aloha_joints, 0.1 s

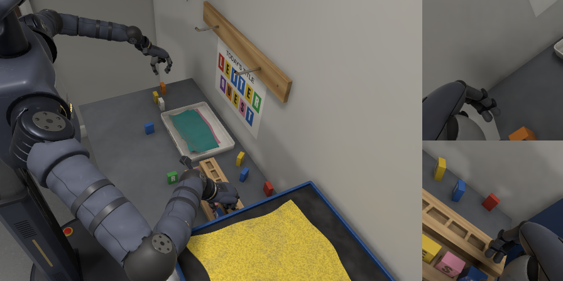R joints 60 65 -96 115 23 -50 77, 481 -274 98, 1 0 -100, 100 3 1, 29, tips 15 25 124, 23 69 125, 6 69 125, -10 40 66, -22 39 60. L joints 17 71 -33 92 56 -41 24, 522 475 121, 0 0 -100, -100 -5 0, 32, tips 15 -23 124, 24 -71 125, 6 -71 126, -10 -40 66, -21 -39 59. Torso joints 745. Base. Camera 179 -794 1011, 30 63 -72, 92 -40 4
[0.292, 1.237, -0.576, 1.611, 0.978, -0.717, 0.418, 0.34, 0.015, -0.023, 0.124, 0.024, -0.071, 0.125, 0.006, -0.071, 0.126, -0.010, -0.040, 0.066, -0.021, -0.039, 0.059, 1.051, 1.136, -1.677, 2.007, 0.397, -0.876, 1.338, 0.31, 0.015, 0.025, 0.124, 0.023, 0.069, 0.125, 0.006, 0.069, 0.125, -0.010, 0.040, 0.066, -0.022, 0.039, 0.060, 0.745, 0.000, 0.000, 0.000]

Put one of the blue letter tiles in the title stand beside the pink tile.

[0.294, 1.235, -0.576, 1.608, 0.979, -0.718, 0.415, 0.33, 0.015, -0.023, 0.124, 0.024, -0.071, 0.125, 0.006, -0.071, 0.126, -0.010, -0.040, 0.065, -0.021, -0.039, 0.059, 1.066, 1.082, -1.643, 2.006, 0.425, -0.992, 1.397, 0.32, 0.015, 0.024, 0.124, 0.023, 0.070, 0.125, 0.006, 0.070, 0.125, -0.010, 0.040, 0.066, -0.021, 0.039, 0.060, 0.745, 0.000, 0.000, 0.000]
